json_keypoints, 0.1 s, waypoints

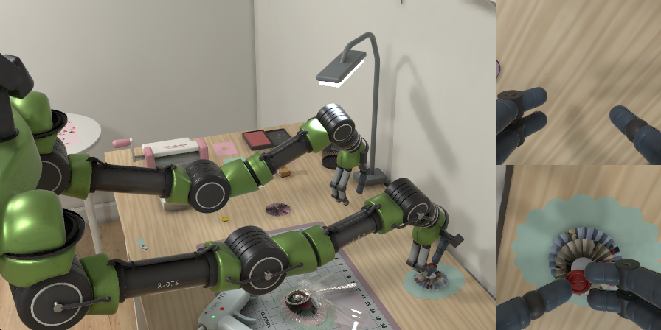R 886 -66 36, 16 4 -99, -89 -42 -16, 10, tips 0 -13 129, 12 13 131, -12 14 130. L 832 262 57, 0 0 -100, 88 47 0, 53, tips 0 36 146, 12 -35 146, -12 -34 146. Camera 156 -1222 993, 23 86 -46, 96 -28 -3
{"right": {"points": [866.7, -70.3, 154.0, 898.8, -59.9, 37.9, 872.4, -72.3, 33.3], "thumb": [0.0, -13.3, 128.8], "index": [11.5, 13.1, 131.2], "middle": [-11.5, 13.6, 130.5]}, "left": {"points": [831.4, 261.9, 176.7, 863.9, 278.8, 56.8, 799.3, 244.8, 56.7], "thumb": [0.0, 35.7, 145.7], "index": [11.5, -34.6, 146.1], "middle": [-11.5, -34.2, 146.2]}}

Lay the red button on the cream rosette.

{"right": {"points": [863.8, -70.4, 142.8, 892.3, -62.3, 26.1, 874.5, -70.8, 22.9], "thumb": [0.0, -11.1, 127.3], "index": [11.5, 12.0, 130.8], "middle": [-11.5, 11.1, 129.1]}, "left": {"points": [831.8, 262.8, 176.9, 864.4, 279.7, 56.9, 799.5, 245.6, 56.9], "thumb": [0.0, 36.4, 145.5], "index": [11.5, -34.9, 146.1], "middle": [-11.5, -34.6, 146.2]}}
